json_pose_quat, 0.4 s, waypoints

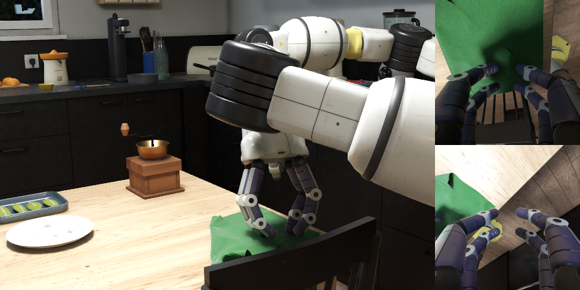R 780 -128 848, -10 -3 -99, 33 -94 0, 43, tips 29 -34 234, 29 34 235, -29 34 235, -29 -34 235. L 629 105 783, -20 21 -96, -72 -70 0, 40, tips 29 33 234, 29 -33 234, -29 -33 235, -29 32 235. Camera 131 1174 1232, 51 -83 -21, -85 -52 -2
{"right": {"position": [0.780, -0.128, 0.848], "rotation": [0.009, 0.985, 0.166, -0.052], "gripper": 0.043, "thumb": [0.029, -0.034, 0.234], "index": [0.029, 0.034, 0.235], "middle": [-0.029, 0.034, 0.235], "ring": [-0.029, -0.034, 0.235]}, "left": {"position": [0.629, 0.105, 0.783], "rotation": [0.057, -0.911, 0.385, 0.136], "gripper": 0.040, "thumb": [0.029, 0.033, 0.234], "index": [0.029, -0.033, 0.234], "middle": [-0.029, -0.033, 0.235], "ring": [-0.029, 0.032, 0.235]}}

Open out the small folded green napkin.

{"right": {"position": [0.780, -0.129, 0.848], "rotation": [0.008, 0.985, 0.165, -0.053], "thumb": [0.029, -0.035, 0.234]}, "left": {"position": [0.634, 0.108, 0.784], "rotation": [0.057, -0.911, 0.385, 0.137], "gripper": 0.027, "thumb": [0.029, 0.024, 0.234], "index": [0.029, -0.026, 0.234], "middle": [-0.029, -0.024, 0.235], "ring": [-0.029, 0.024, 0.235]}}
